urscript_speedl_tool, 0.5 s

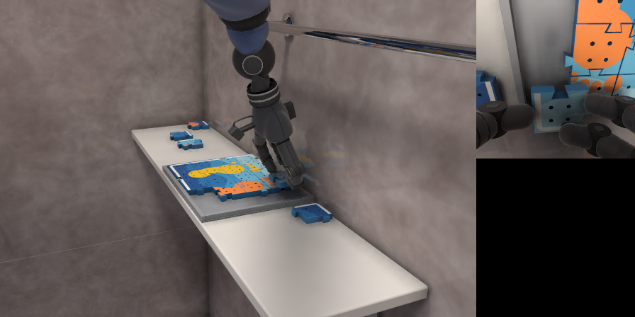R 99 354 908, 27 94 21, -33 -12 94, 35, tips 0 -32 159, 15 36 162, -15 14 157. Base. Camera 403, 0 33 94, 100 0 0

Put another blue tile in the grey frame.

speedl(in_tool([0.000, -0.013, 0.020, -0.01, 0.01, -0.01]), a=5)
rq_move(221)
set_thumb([0.000, -0.012, 0.005])
set_index([0.000, 0.009, 0.003])
set_middle([0.000, 0.007, 0.003])
set_base([0.000, 0.000, -0.002])
